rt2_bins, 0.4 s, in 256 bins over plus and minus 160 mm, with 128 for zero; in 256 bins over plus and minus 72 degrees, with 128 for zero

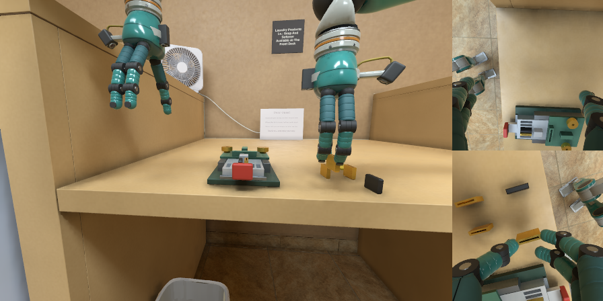R 412 -281 919, -2 1 -100, -79 61 2, 23, tips 0 -20 145, 12 24 147, -12 16 145. L 561 -4 1001, 0 0 -100, 90 -43 0, 126, tips 0 75 145, 12 -74 147, -12 -74 147. Head -18 8. Camera 183 -29 964, 94 -31 -14, -31 -95 0

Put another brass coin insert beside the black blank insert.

0 121 118 111 128 128 128 239 128 128 128 128 128 128 128 128 128 128 128 128 128 128 128 0 128 128 128 128 128 128 128 128 128 128 128
